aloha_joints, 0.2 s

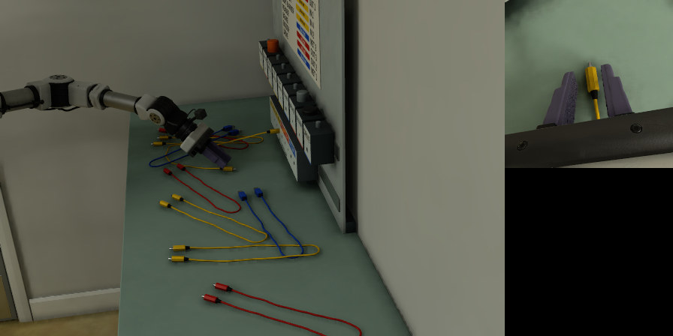R joints -26 83 92 88 116 40 -25, 894 -299 31, 53 -56 -64, -73 -69 0, 28. Torso joints 602. Base. Camera 85 -1923 871, 44 79 -43, 86 -51 -6
[-0.457, 1.445, 1.613, 1.533, 2.021, 0.694, -0.430, 0.25, 0.602, 0.000, 0.000, 0.000]

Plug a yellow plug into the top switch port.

[-0.445, 1.427, 1.623, 1.507, 2.024, 0.675, -0.413, 0.25, 0.602, 0.000, 0.000, 0.000]
